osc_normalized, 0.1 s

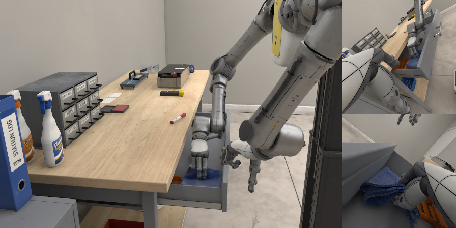R 389 122 33, -1 34 -94, -2 94 34, 9, tips 16 36 135, 26 61 136, 7 61 136, -11 44 70. L 252 425 218, 17 -20 -97, -63 73 -26, 104, tips 9 10 133, 26 -112 135, 7 -113 135, -11 -44 71. Camera 282 1288 688, 18 -93 -32, -98 -18 -3

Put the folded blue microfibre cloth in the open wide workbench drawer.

[0.000, 0.000, 0.000, 0.000, 0.000, 0.000, 0.42, -0.009, -0.069, 0.000, 0.000, 0.063, 0.003, 0.000, 0.070, 0.000, 0.000, 0.000, 0.006, 0.000, 0.000, 0.000, 0.000, 0.000, 0.000, -1.00, 0.000, 0.000, 0.000, 0.000, 0.000, 0.000, 0.000, 0.000, 0.000, 0.000, 0.000, 0.000]
